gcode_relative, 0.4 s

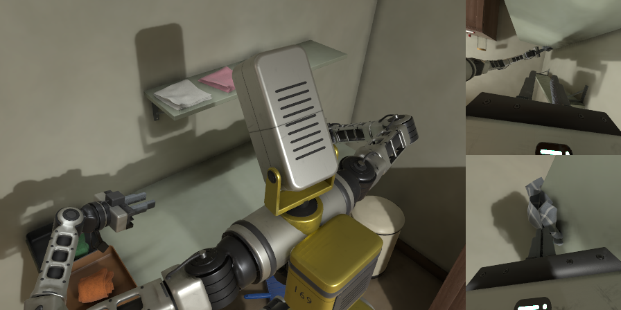R 497 -635 50, 76 -44 -48, -41 24 -88, 2. L 399 173 219, 9 -95 -31, 100 10 0, 30. Base. Camera -303 468 917, 61 -52 -60, -65 -76 0

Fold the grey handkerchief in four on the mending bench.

T1 G91 G1 X-29.3 Y27.4 Z51.2 A2.5 B4.1 C4.8 S5.3
